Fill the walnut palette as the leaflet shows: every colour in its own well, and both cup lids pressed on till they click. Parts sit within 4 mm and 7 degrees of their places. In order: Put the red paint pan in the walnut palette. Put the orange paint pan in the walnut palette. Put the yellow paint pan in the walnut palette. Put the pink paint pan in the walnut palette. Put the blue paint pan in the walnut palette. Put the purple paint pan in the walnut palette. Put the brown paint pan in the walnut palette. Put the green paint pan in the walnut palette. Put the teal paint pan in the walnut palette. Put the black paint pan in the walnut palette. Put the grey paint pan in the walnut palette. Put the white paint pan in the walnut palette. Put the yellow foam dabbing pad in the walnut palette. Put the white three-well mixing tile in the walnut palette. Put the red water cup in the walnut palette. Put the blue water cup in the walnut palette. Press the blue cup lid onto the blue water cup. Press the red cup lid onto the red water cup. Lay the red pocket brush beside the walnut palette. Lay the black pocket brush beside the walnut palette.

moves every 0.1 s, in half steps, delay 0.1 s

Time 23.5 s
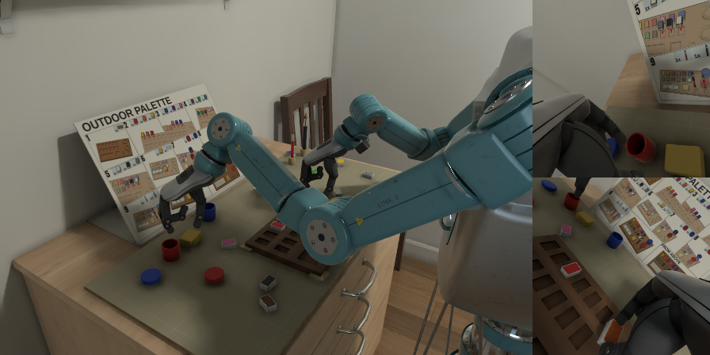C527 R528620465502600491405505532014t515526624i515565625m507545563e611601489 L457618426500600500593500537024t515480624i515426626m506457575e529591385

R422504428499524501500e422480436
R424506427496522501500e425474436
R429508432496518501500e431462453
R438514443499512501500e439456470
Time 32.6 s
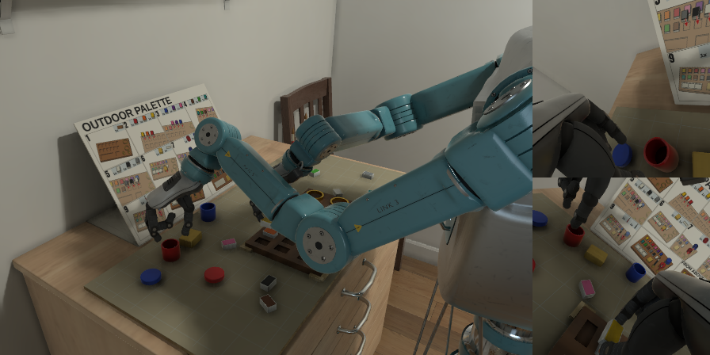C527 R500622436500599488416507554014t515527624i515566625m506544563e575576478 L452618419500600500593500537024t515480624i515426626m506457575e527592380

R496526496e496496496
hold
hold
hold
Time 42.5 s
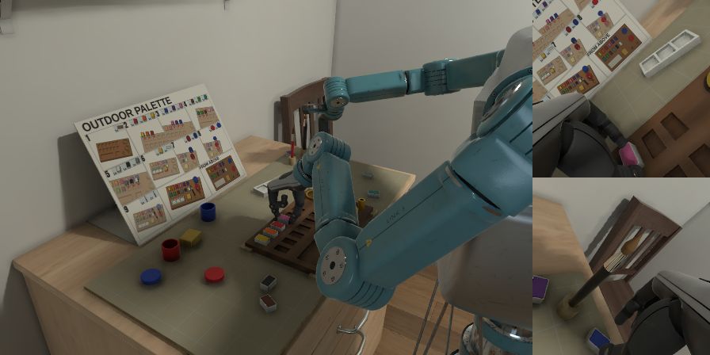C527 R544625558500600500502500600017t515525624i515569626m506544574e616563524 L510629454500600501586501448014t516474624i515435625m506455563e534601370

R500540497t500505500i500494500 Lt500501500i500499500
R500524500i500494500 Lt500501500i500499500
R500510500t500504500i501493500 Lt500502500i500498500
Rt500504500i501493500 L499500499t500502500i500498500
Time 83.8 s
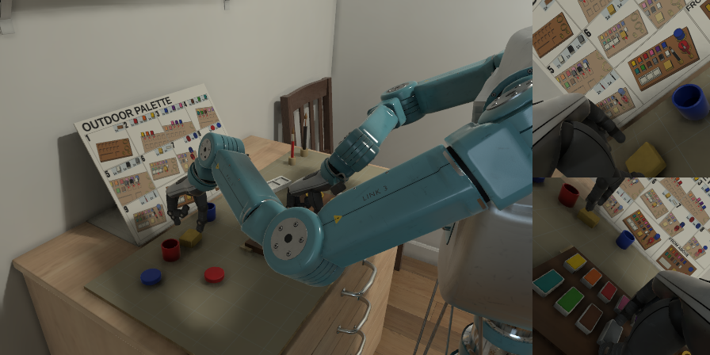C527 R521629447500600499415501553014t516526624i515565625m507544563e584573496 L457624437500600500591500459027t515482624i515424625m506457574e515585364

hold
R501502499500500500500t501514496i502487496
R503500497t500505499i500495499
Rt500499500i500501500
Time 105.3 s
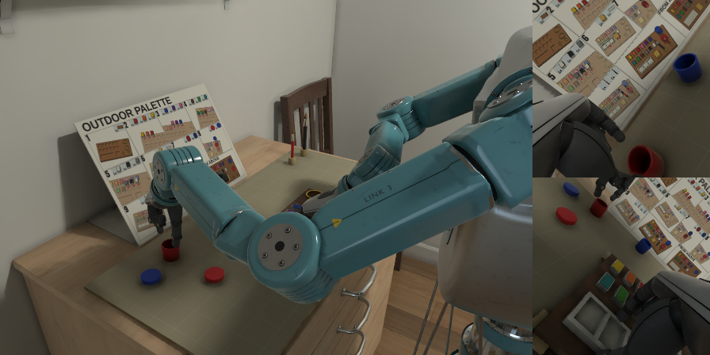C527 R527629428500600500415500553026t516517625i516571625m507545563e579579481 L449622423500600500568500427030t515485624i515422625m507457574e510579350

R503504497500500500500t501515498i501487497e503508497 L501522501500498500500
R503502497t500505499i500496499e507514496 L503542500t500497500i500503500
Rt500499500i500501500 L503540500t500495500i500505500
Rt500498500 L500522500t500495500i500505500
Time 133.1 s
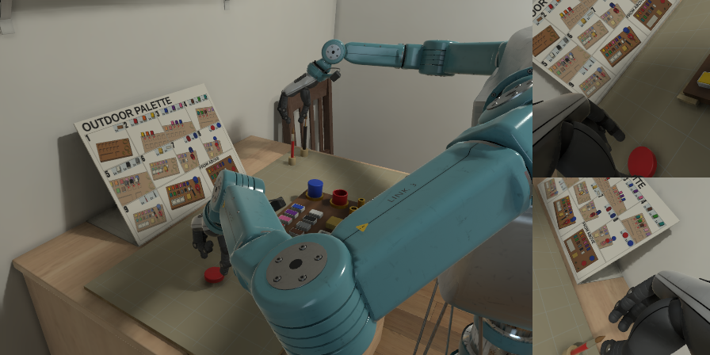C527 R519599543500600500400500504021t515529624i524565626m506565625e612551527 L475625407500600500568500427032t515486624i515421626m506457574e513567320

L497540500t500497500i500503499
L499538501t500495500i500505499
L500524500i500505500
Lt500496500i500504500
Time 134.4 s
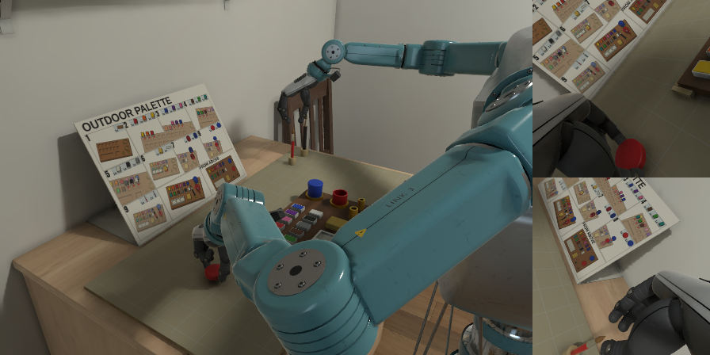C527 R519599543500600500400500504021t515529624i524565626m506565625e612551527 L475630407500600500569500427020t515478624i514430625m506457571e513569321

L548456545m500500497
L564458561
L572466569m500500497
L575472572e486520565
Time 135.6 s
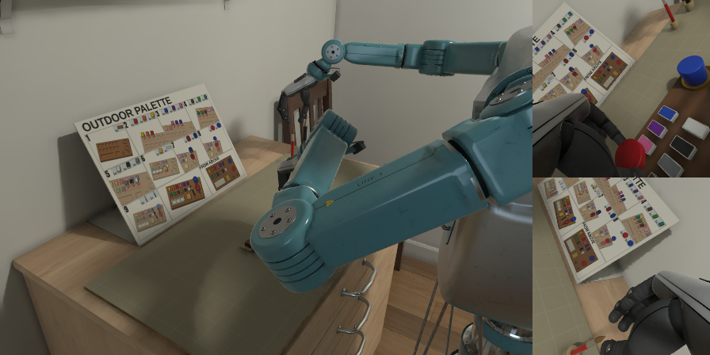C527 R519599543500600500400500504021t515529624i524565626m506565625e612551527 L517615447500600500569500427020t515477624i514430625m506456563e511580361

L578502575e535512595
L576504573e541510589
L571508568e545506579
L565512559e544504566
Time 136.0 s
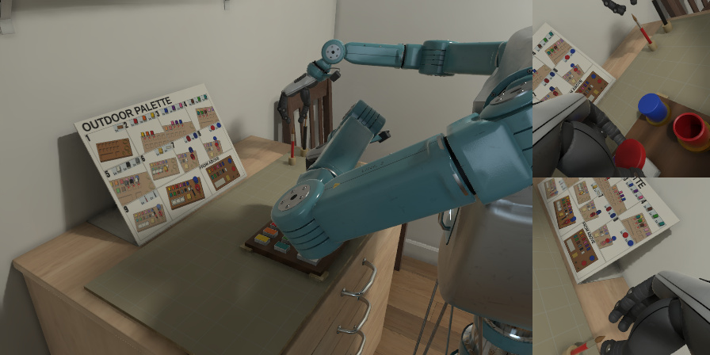C527 R519599543500600500400500504021t515529624i524565626m506565625e612551527 L534615463500600500569500427020t515477624i514430625m506456563e519583381

L552516547
L537518534
L518514518
hold
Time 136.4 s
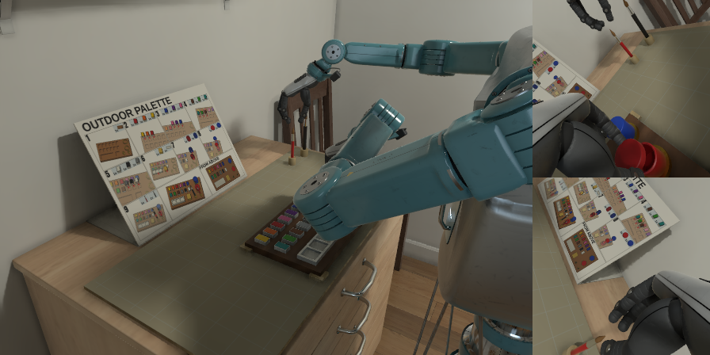C527 R519599543500600500400500504021t515529624i524565626m506565625e612551526 L545618473500600499569499427020t515477624i514430625m506456563e527584392

hold
hold
hold
L499504499
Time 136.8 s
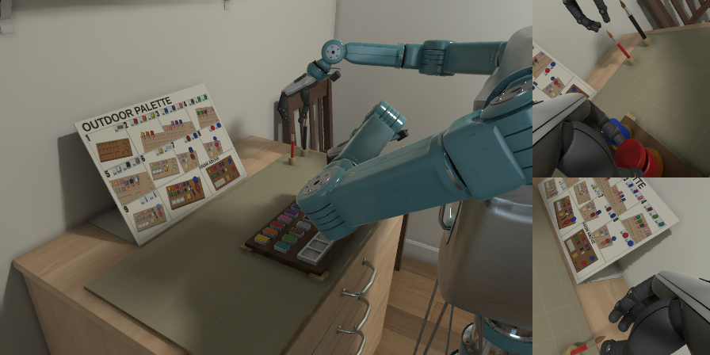C527 R519599543500600500400500504021t515529624i524565626m506565625e612551526 L545619474500600500569500427020t515477624i514430625m506456563e527584393

L499508499
L499512499
L500514500
L500518500
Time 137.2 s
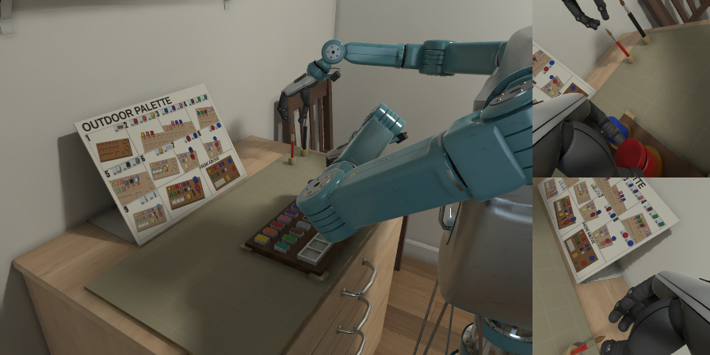C527 R519599543500600500400500504021t515529624i524565626m506565625e612551526 L545621474500600500569500427020t515477624i514430625m506456563e528585392

L500520500
L500518500
hold
L499502499
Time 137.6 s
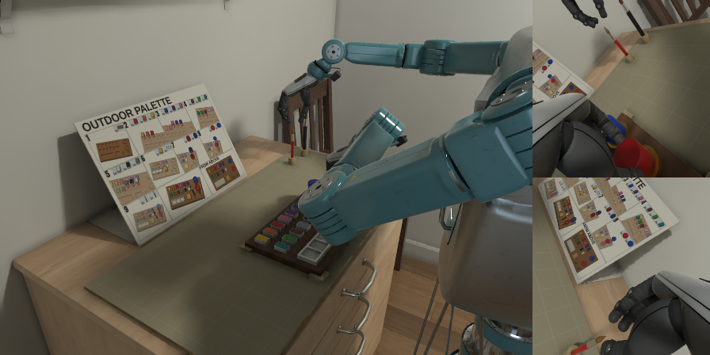C527 R519599543500600500400500504021t515529624i524565626m506565625e612551526 L545622474500600501569500427020t514477624i514430625m506456563e528586392

L499492499
L500490500
hold
hold
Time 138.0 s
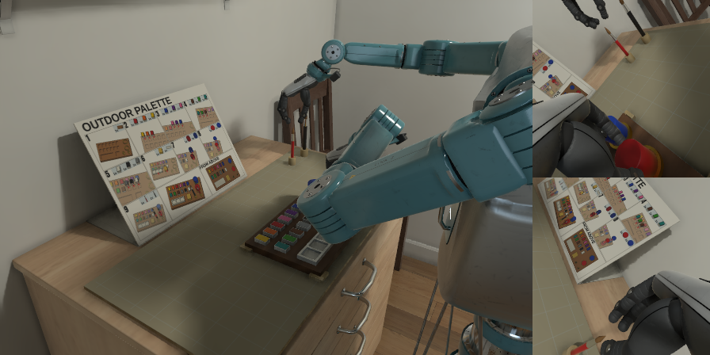C527 R519599543500600500400500504021t515529624i524565626m506565625e612551527 L545621474500600500569500427020t514477624i514430625m506456563e528585392

L500500500
hold
R500520500 L500502500t501476493i504524493m500499499
R500554500 L500506500t500483496i503517496
R500574500e497526494 L500508500t500491498i502509498
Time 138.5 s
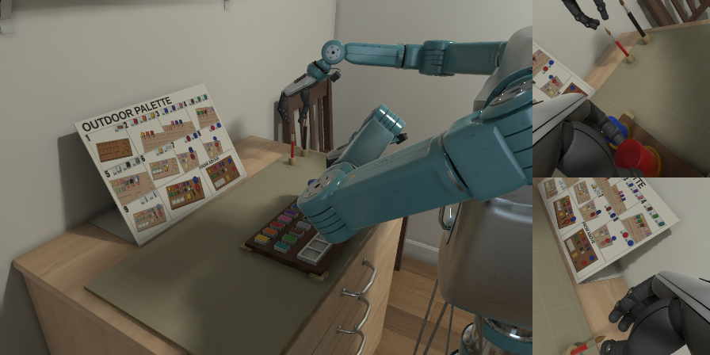C527 R519600543500600500400500504021t515529624i524565626m506565625e612552526 L545621474500600500569500427020t514478624i514430625m506455563e528585392

R500570500e496524493 Lt501500500i500501500m500501501
R500554500t500505500i500494500m500495500 L500498500t501501500i499500500
R500540500 Li499499500
R500524500t500505500i500493500m500495500 L500500500t500501500i500499500
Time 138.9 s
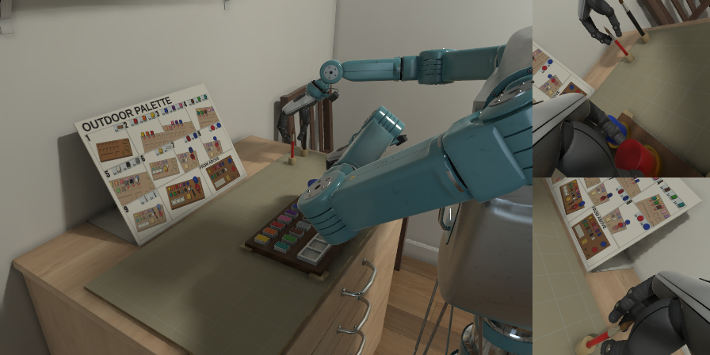C527 R519615543500600500400500504020t515530624i524564626m506564625e611557525 L545622474500600500569500427023t514480624i514428625m506456563e528586392

R500510500t500504500i500493499m500495500 Lt500502500i500498500
Rt500504500i500493500m500495500 L499490496t500508500i500492500m500501504
Rt500504500i500494500m500495500 L496472493t501506500i501493500m500500506
Rt500504500i499495500m500495500 L482460476t501501500i501499500m500501507e475484486
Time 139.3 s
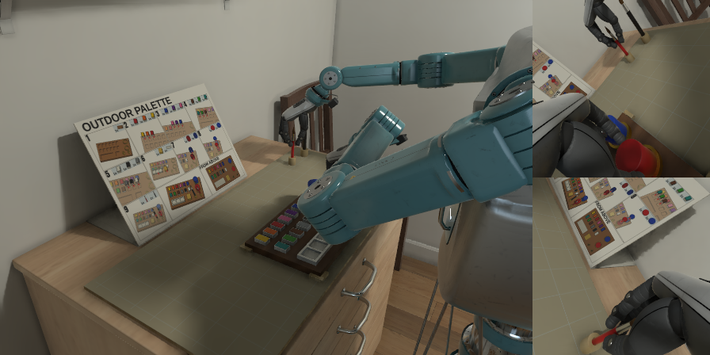C527 R519618543500600500400500504006t515536624i524555626m506557625e611559524 L545621474500600500569500427027t514482624i514425625m506456564e528586392

Rm500495500 L462462448m500500506e456486456
R500492500t500503499i499497499m500499499 L443470426500502500500t500497500m500500505
R500480500 L436476417
R500462500i500499499 L436480414499504501500
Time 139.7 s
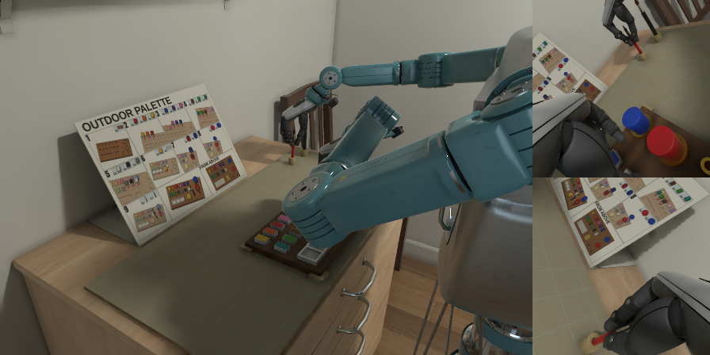C527 R519617543500600500400500504001t515537625i524551626m506554626e611559524 L538613464500600501568500427029t515484624i515423625m506457573e520583383

R500448500 L438482412499504501500
R510452484500496500500 L436484414499504499500e463478398
R524474456500490500500t500503499i499498499m500497499 L435486415499504499500e469470395
R537492435500484500500 L435486415
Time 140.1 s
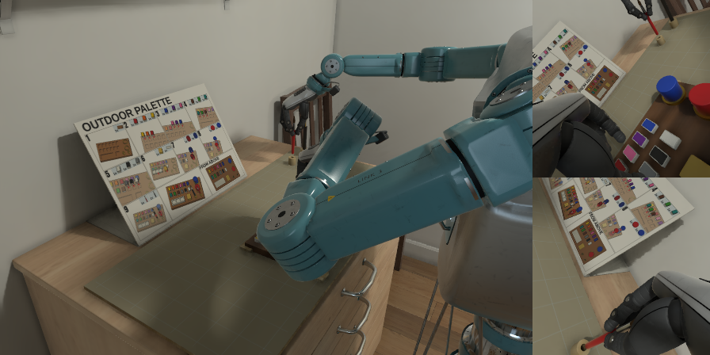C527 R520608542500600500400500502001t515538624i524552626m506555625e613555526 L524609446500600501566500425028t515483624i515423625m506456574e511581362

R544498422500476500500 L439486414500502500500
R545498418500470500500e545494511 L436486414500504500500
R545496415499470499500 L436486414
R545496415499470499500 L436486414497504500500
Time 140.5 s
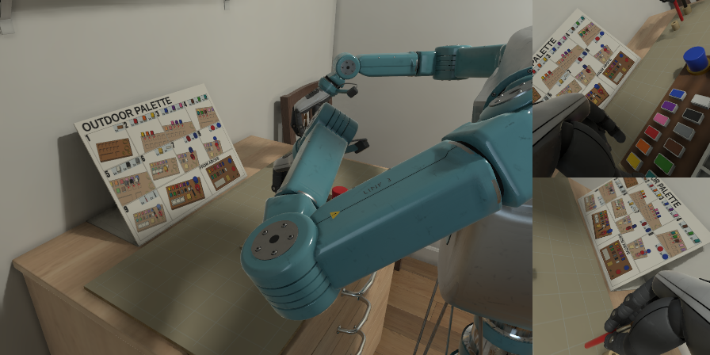C527 R528607527500600501401500487000t515537624i524551625m507554625e623554529 L511606428500600501564501423028t515483624i515423625m506456574e509573339

R547498417497468500500 L436486414
R545498418497468500500 L435484415500502500500
R547498417499468499500 L436484414
R545496415499470499500 L441486421500502500500
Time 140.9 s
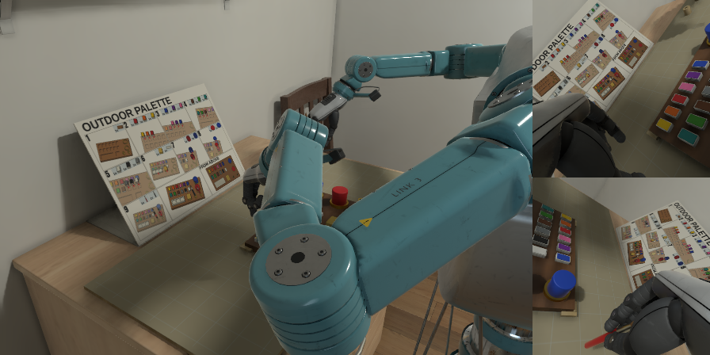C527 R538606509499600500406499465000t515537624i524551625m507554625e631554530 L497603409500600500562500422028t515483624i515423625m506456574e513562317

R545496418499470499500 L449488432
R545498418499468499500e507496501 L465490453
R545498418500468500500e504494501 L484494479
R544496419500474500500 L496500496
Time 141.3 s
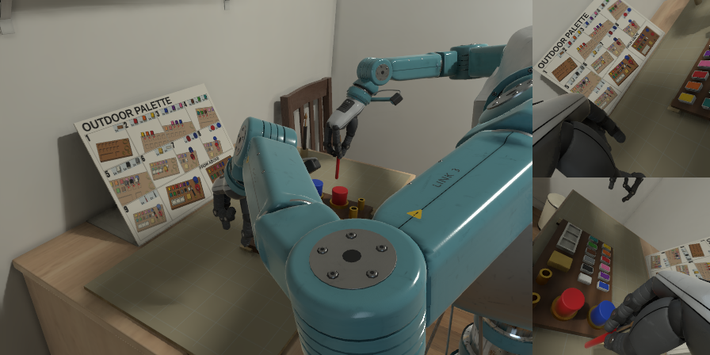C527 R547605491500600500417500445000t515537624i524551625m507554625e634554530 L486600395500600500561500421028t515483624i515423625m506456574e518553305

R542496421499480499500
R540498429499486499500
R532498442
R521498462
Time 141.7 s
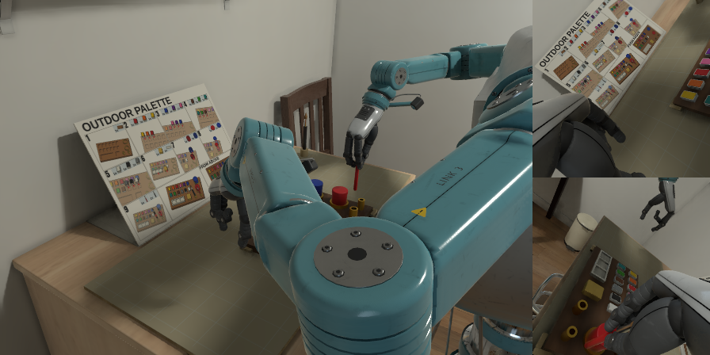C527 R556604475499600500426500432000t515537624i524551625m507554625e634554530 L486600395500600500562500421028t515483624i515423625m506456574e519552305

hold
R501500496
hold
hold
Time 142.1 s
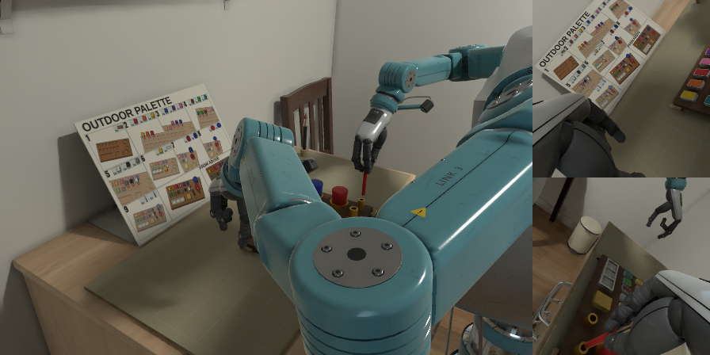C527 R559604469500600500427500432000t515537624i524551625m507554625e633555530 L486600395500600500562500421028t515483624i515423625m506456574e519552305

R497508500
R496516501
R499520501
R500518500
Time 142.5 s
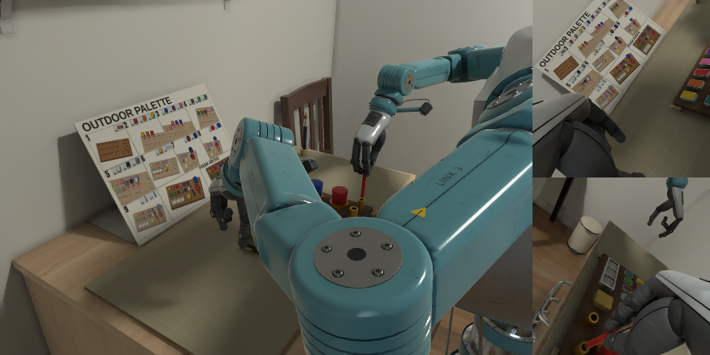C527 R559606470500600500427500432000t515537624i524551625m507554625e633556530 L486600395500600500562500421028t515483624i515423625m506456574e519552305

R499520499503500500500
R499522496
R500516497503500500500
hold
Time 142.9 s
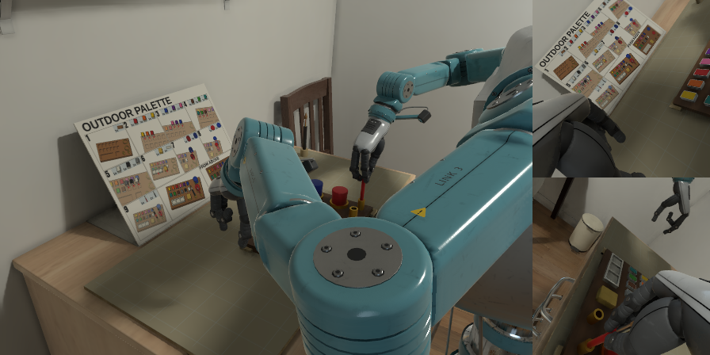C527 R559611469500600501427501432000t515537624i524551625m507554625e632558529 L486600395500600500562500421028t515483624i515423625m506456574e519552305

hold
hold
R500510500
R500520500t501503499i500499500m500498499
R500516500t500501500m500499500
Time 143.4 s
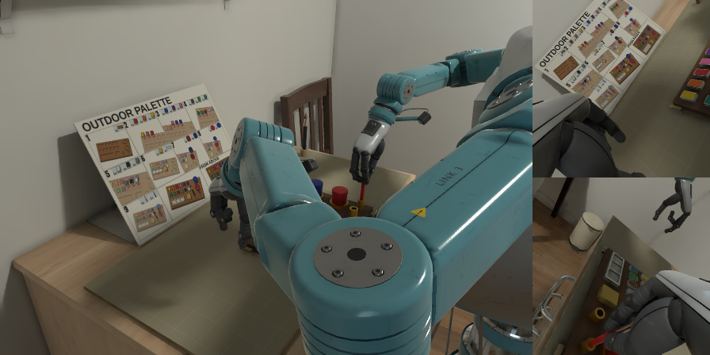C527 R559612469500600502427501432000t515537624i524551625m507554625e632558529 L486600395500600500562500421028t515483624i515423625m506456574e519552305

Rt500499500i500501500m500501500
Rt500498500m500502500
Rt500498500i500502500m500502500
Rt500497500i500503500m500503500
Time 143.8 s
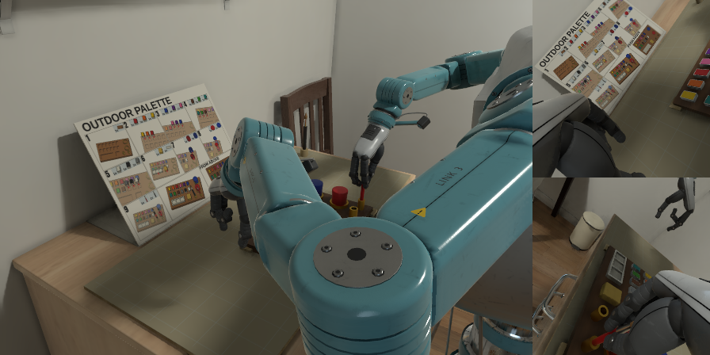C527 R559614469500600502427501432003t515536624i524552625m507556626e632559529 L486600395500600500562500421028t515483624i515423625m506456574e519552305

R500496500t500495500i500508500m500506500
R500478500t500492500i500512500m500509500
R500454500t500495500m500507500
R500428500
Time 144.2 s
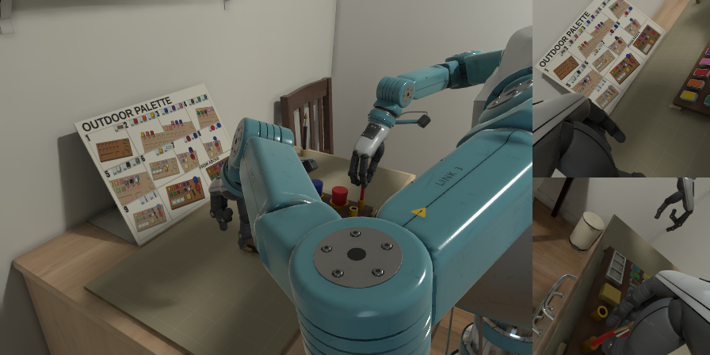C527 R559612469500600502427501432015t515531624i524559625m507562626e632559529 L486600395500600500562500421028t515483624i515423625m506456574e519552305

R499410504e493454510
R493406518
R487412538m500499500
R480432562499506499500
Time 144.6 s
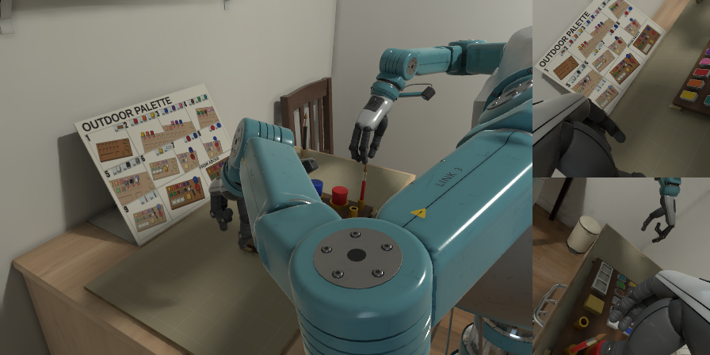C527 R558594471500600502427501432023t515528624i524565625m507566626e632550531 L486600395500600500562500421028t515483624i515423625m506456574e519552305

R473452581499514499500i500499500
R468468592500522500500
R468476598500526500500
R468482598500530500500
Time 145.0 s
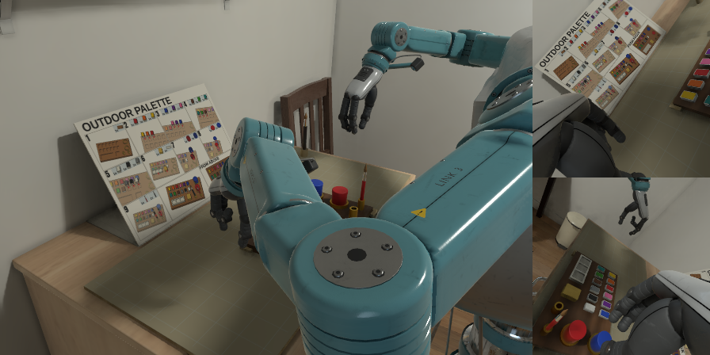C527 R553583486500600501421501439022t515528624i524565625m507565626e635545532 L486600395500600500562500421028t515483624i515423625m506456574e519552305

R468486598500530500500
R466492599500530500500
R466496599500530500500e494492500
R468500598501530501500
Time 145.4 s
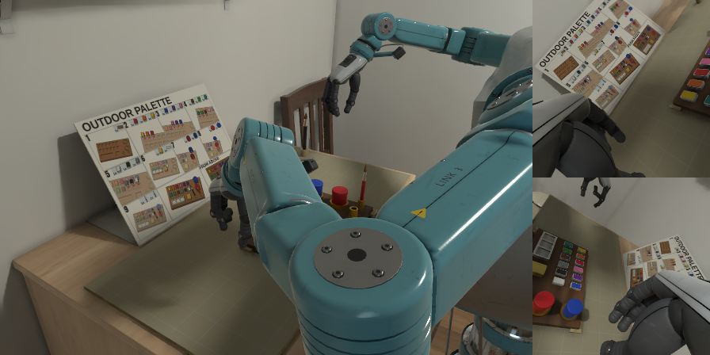C527 R546580508501600500410501457022t515528624i524564625m507565626e636544532 L486600395500600500562500421028t515483624i515423625m506456574e519552305

R468502598501530501500
R466506599501532501500
R466508599501532501500 L500500500
R468514598501530501500
